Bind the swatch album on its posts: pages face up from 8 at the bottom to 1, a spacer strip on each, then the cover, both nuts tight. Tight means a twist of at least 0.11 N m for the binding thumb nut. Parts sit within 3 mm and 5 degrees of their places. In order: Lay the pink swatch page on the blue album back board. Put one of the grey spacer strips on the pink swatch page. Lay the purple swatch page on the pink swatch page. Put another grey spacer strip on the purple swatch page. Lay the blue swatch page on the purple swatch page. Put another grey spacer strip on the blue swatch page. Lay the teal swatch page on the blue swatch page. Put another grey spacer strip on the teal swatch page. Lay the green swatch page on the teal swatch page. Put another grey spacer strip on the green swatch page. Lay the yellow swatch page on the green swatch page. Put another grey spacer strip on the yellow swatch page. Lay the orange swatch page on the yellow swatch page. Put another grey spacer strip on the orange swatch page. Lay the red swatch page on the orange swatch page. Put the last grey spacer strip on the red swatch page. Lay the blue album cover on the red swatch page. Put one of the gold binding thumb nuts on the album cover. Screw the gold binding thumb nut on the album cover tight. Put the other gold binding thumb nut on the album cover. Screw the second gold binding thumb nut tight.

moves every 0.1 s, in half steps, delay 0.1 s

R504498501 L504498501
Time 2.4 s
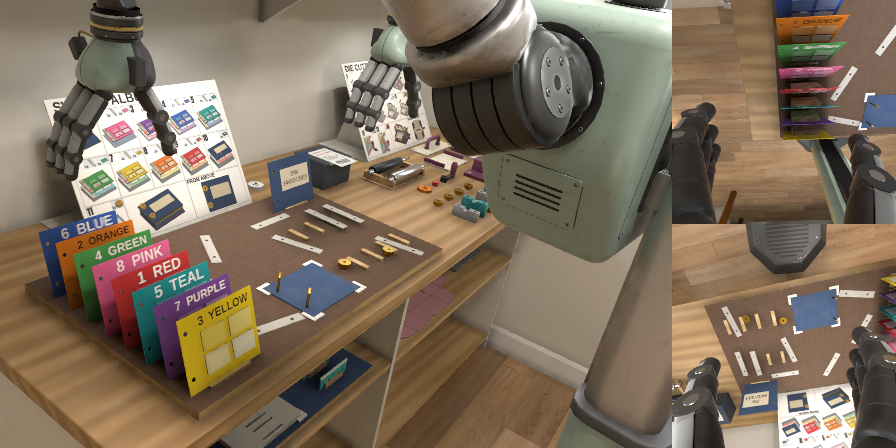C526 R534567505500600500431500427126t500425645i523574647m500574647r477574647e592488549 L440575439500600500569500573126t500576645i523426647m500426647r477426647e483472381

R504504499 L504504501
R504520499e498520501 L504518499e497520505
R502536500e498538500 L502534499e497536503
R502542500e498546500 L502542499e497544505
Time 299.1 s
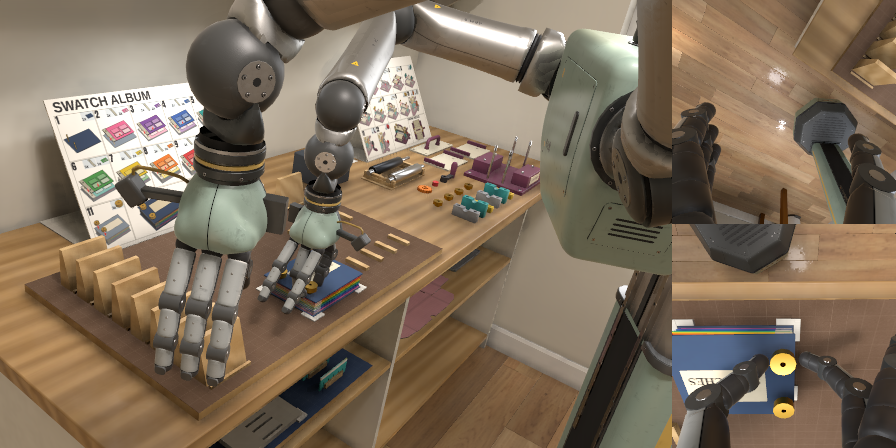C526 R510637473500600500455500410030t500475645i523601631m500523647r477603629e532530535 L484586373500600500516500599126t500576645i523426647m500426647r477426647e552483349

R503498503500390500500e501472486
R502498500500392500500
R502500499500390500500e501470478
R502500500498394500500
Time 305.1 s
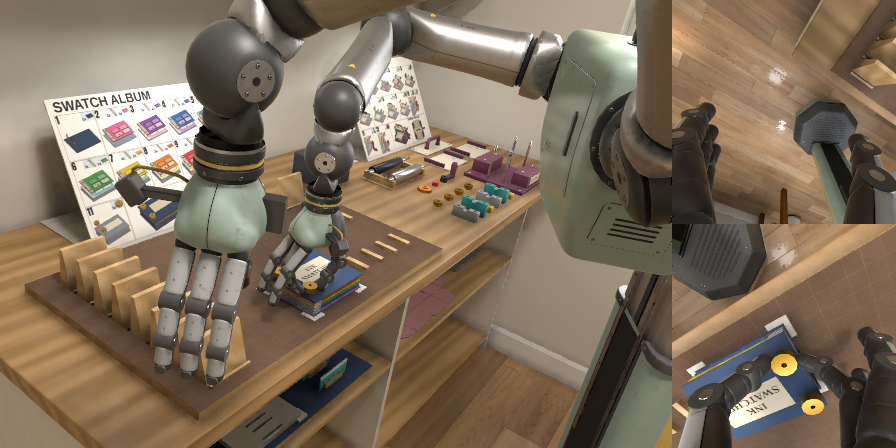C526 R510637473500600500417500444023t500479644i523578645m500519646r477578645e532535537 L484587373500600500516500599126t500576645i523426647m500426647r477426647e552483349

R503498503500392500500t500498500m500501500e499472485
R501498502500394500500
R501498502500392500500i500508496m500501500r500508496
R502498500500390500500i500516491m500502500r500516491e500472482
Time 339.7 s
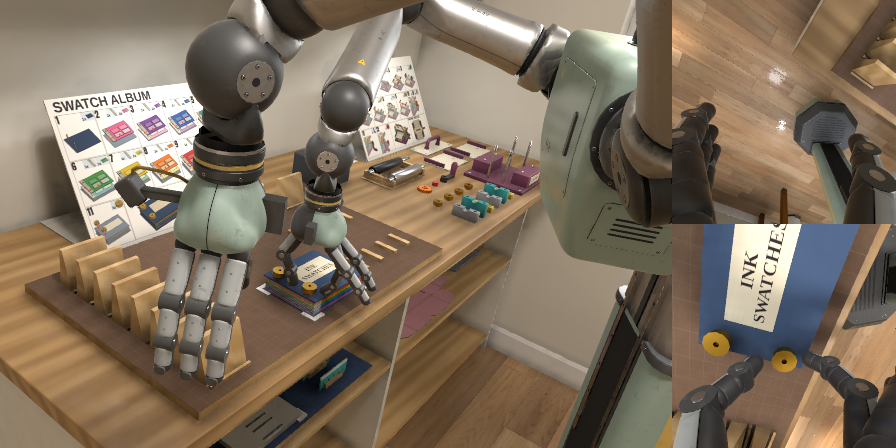C526 R510637474499600501596501472037t500470645i523602629m500525647r477602629e533521530 L484587373500600500516500599126t500576645i523426647m500426647r477426647e552483349

Rt500503500i500501500m500497500r500500499
Rt500505501m500497501r500501499
Rt500503501m500498502
Rt500504500
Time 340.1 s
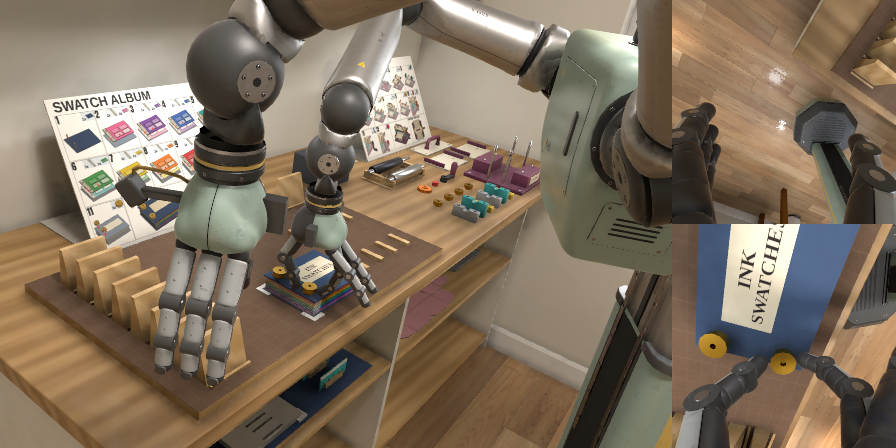C526 R510637474499600500596501472028t500475645i523603629m500521646r477602629e533522530 L484587373500600500516500599126t500576645i523426647m500426647r477426647e552483349

Rt500505500m500496500
Rt500505500m500499500
Rt500504499i500499501m500491497r500498502
Rt500509496i500496504m500483493r500495505
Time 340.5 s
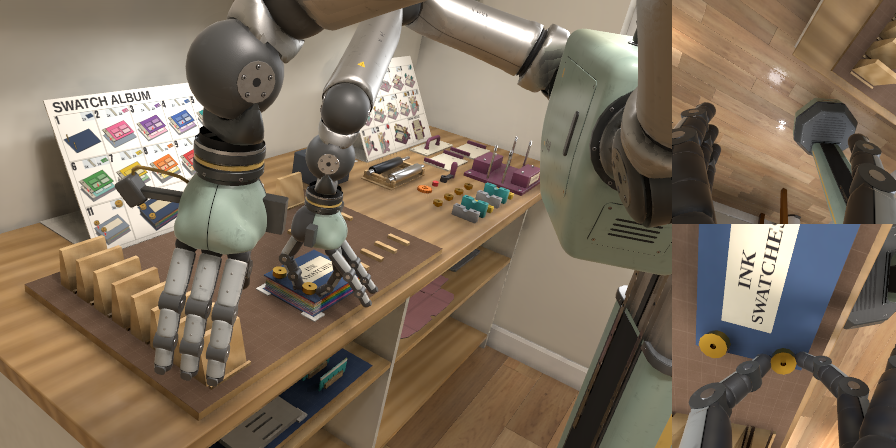C526 R510637474499600500596501472022t500479645i523603629m500519647r477603629e533522530 L484587373500600500516500599126t500576645i523426647m500426647r477426647e552483349

Rt500513494i500492506m500477489r500494505
Ri500493506m500478491r500494505
Rt500514495i500494505m500477491r500494505
Ri500493505r500494505
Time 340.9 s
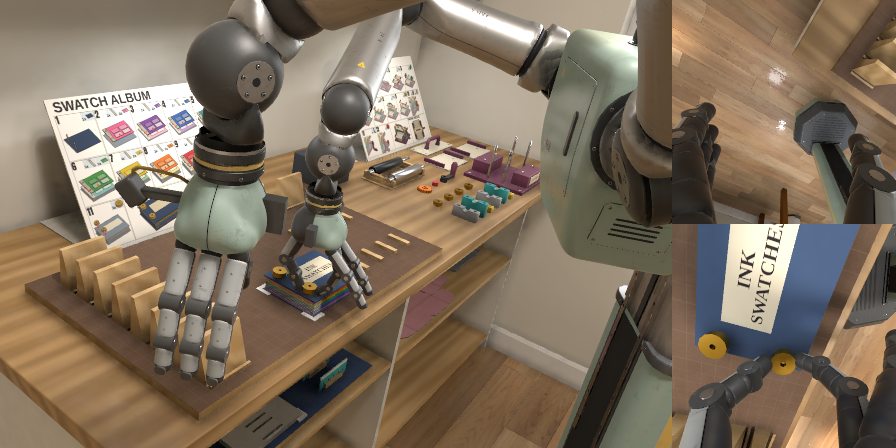C526 R510638474499600500596501472019t500480644i523596634m500517646r477597634e533522530 L484587373500600500516500599126t500576645i523426647m500426647r477426647e552483349

Rr500493505
Ri500495503
Ri500494503m500478490
Ri500494504r500497502
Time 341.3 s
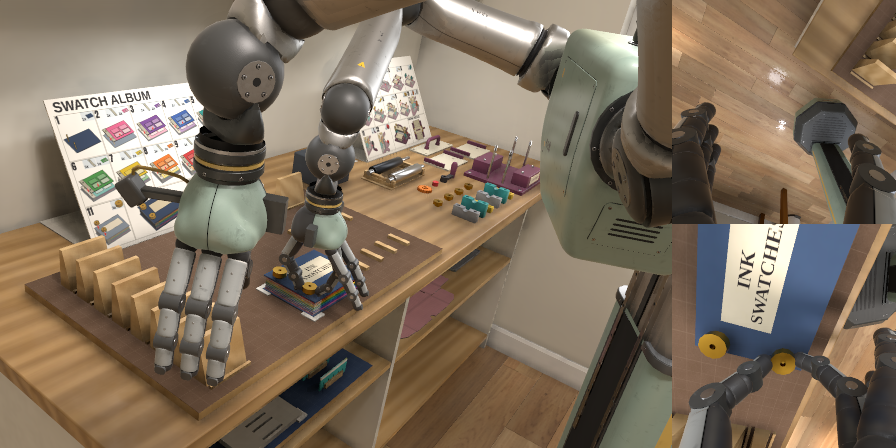C526 R510637474499600500596501472019t500480644i523589640m500516647r477589640e533522530 L484587373500600500516500599126t500576645i523426647m500426647r477426647e552483349

Rt500513495i500493504r500496502
hold
R501498502500506500500i500498501
R501498502500518500500i500498500r500497502
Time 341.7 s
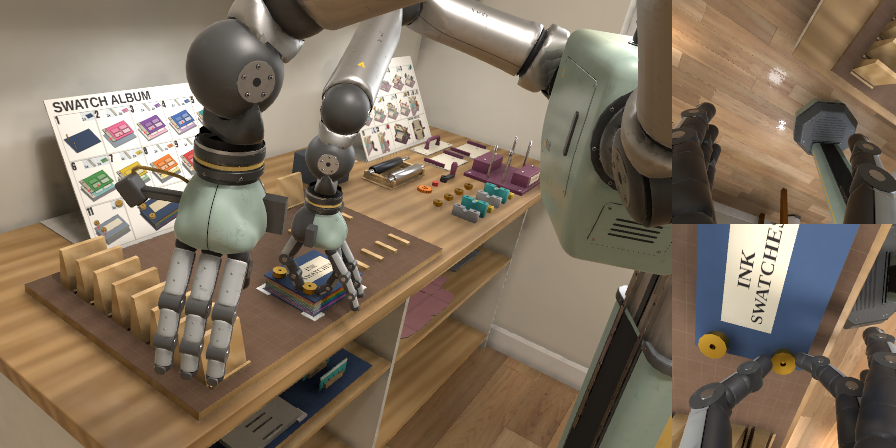C526 R510637474499600500596501471019t500480644i523582644m500516647r477585642e533522530 L484587373500600500516500599126t500576645i523426647m500426647r477426647e552483349

R501498502500524500500r500496502
R501498502500526500500i500498501
R501498502500528500500i500497501r500499500
R500498500500528502500t500513495r500498501
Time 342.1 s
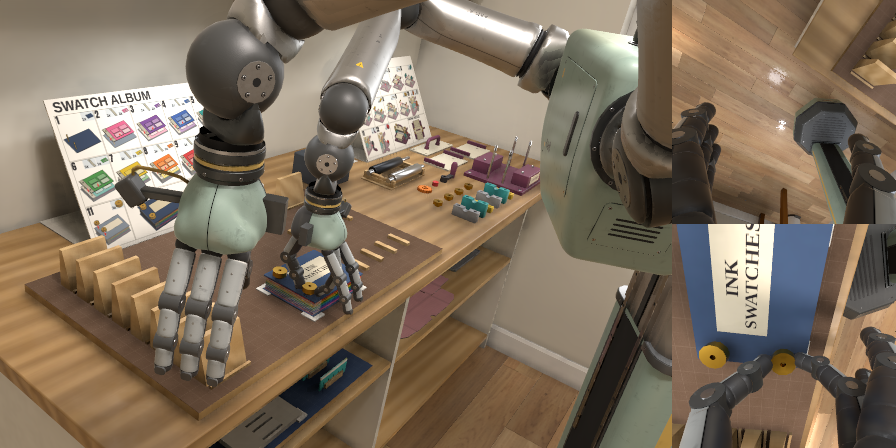C526 R510637474500600500589500454018t500480644i523580644m500516646r477581644e532523531 L484587373500600500516500599126t500576645i523426647m500426647r477426647e552483349

R500498500500522502500
R501498502500516500500
R502498500500500500500
hold
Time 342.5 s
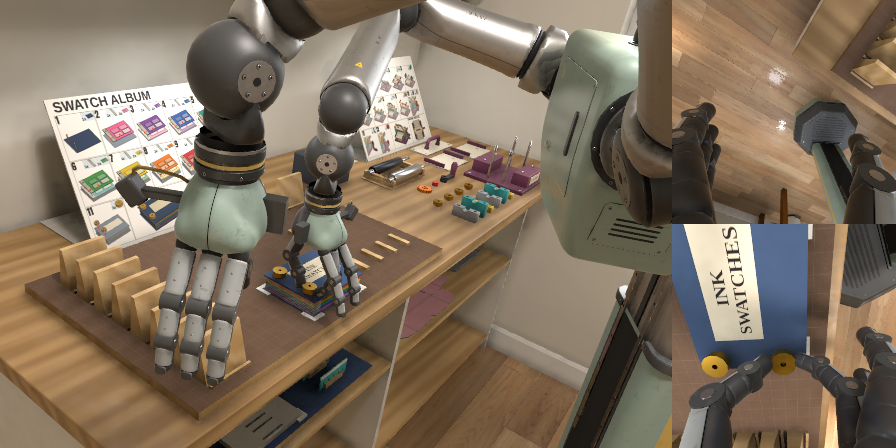C526 R510637474500600501582501443018t500480644i523577645m500516646r477580645e532525532 L484587373500600500516500599126t500576645i523426647m500426647r477426647e552483349

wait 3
Rm500479491
Rt500506498m500489496
Rt500499500m500499500
Rm500501500
hold
Rt500499500m500500499
Rt500498500i500502499m500501500r500502499
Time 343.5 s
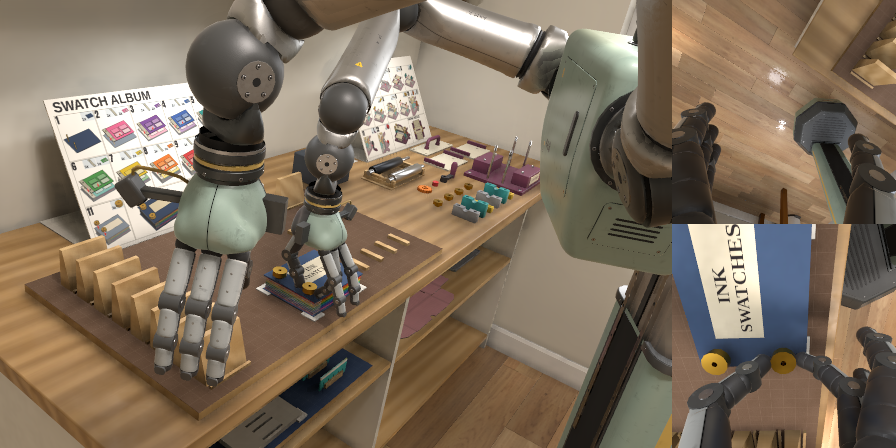C526 R510637473499600501583501445023t500478644i523577645m500519647r477580645e532525532 L484587373500600500516500599126t500576645i523426647m500426647r477426647e552483349

Rt500494500i500505498m500506500r500504498
Rt500494500i500512494m500508500r500513492
Ri500514492m500506500r500517489
Rt500499501i500514492m500502500r500516489
R503496503i500512492r500511492
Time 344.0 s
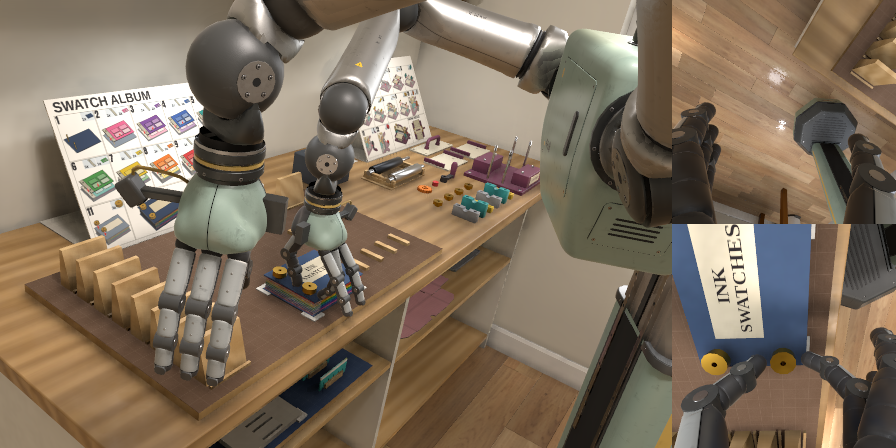C526 R510637473499600501583501444035t500473645i523589639m500526647r477593637e532525532 L484587373500600500516500599126t500576645i523426647m500426647r477426647e552483349

R503490503t500501500i500510492r500506495
R503476503r500503497
R504460501r500501499
R506440501t500496500i500502498m500503500r500504497
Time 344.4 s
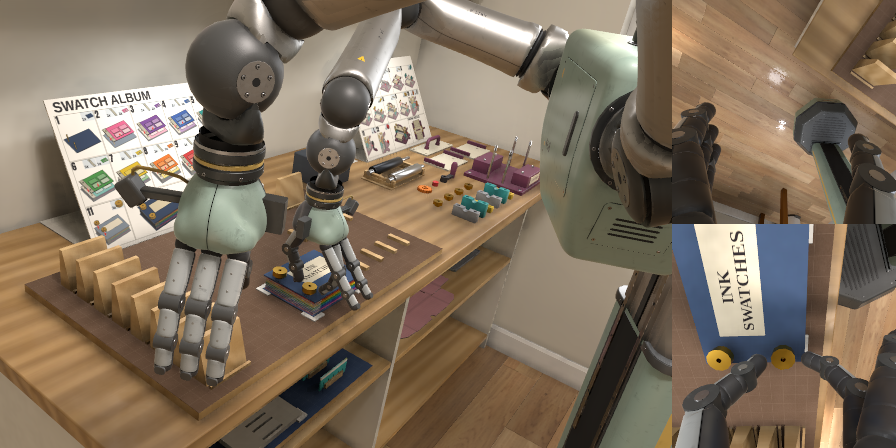C526 R510634474499600500583501444034t500474645i523598634m500525647r477599632e533523532 L484587373500600500516500599126t500576645i523426647m500426647r477426647e552483349

R509424504t500493500m500507500r500503498
R510416509t500490500m500510500r500503497
R510416509t500488500m500511500r500501499e523446514
R509428506t500487500m500512500e521452507
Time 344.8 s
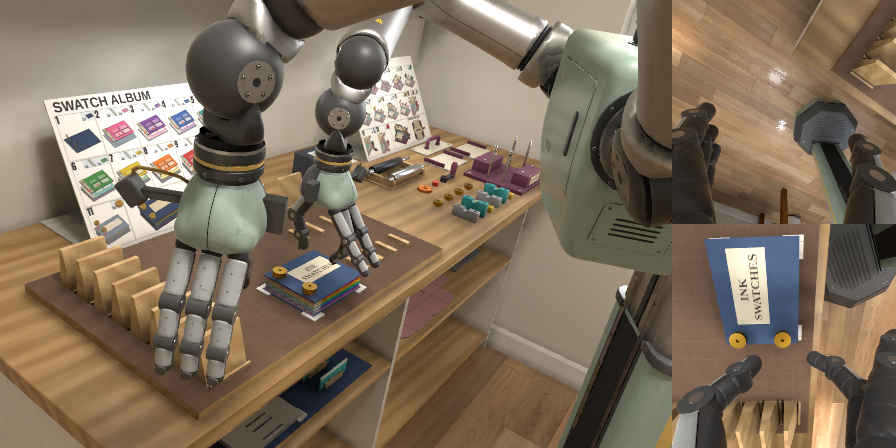C526 R512617475499600500583501444048t500467645i523596635m500532647r477601630e536514536 L484587373500600500516500599126t500576645i523426647m500426647r477426647e552483349

R505452505r500503498
R503474503
R503490503r500501499
hold
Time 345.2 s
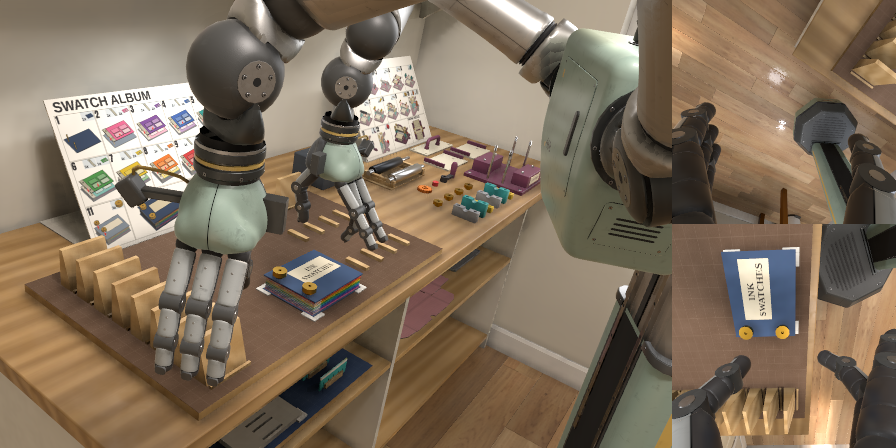C526 R512608475499600500583501444068t500457645i523596635m500542647r477602629e540507538 L484587373500600500516500599126t500576645i523426647m500426647r477426647e552483349

hold
hold
hold
hold
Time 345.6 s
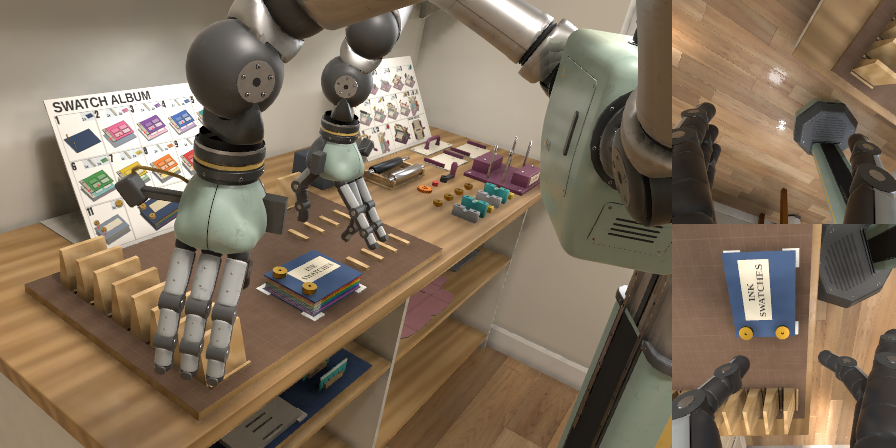C526 R513608475499600501583501444069t500456645i523596635m500542647r477603629e540506538 L484587373500600500516500599126t500576645i523426647m500426647r477426647e552483349

hold
hold
hold
hold
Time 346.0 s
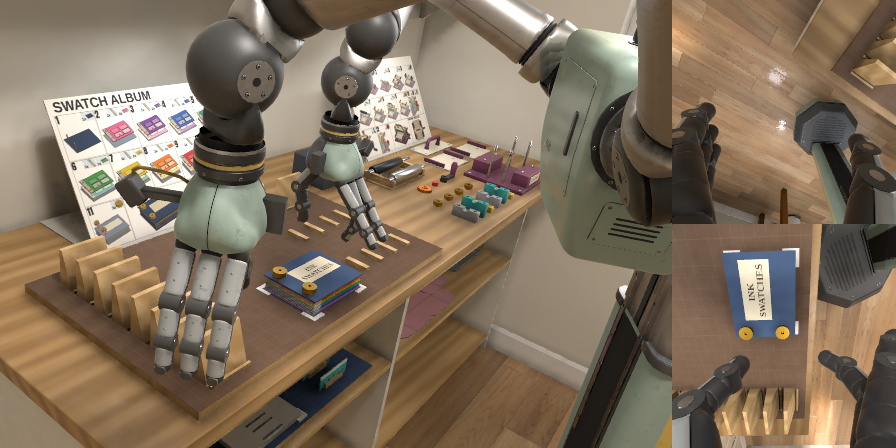C526 R513608475499600501583501444069t500456645i523596635m500542647r477602629e540506538 L484587373500600500516500599126t500576645i523426647m500426647r477426647e552483349

done
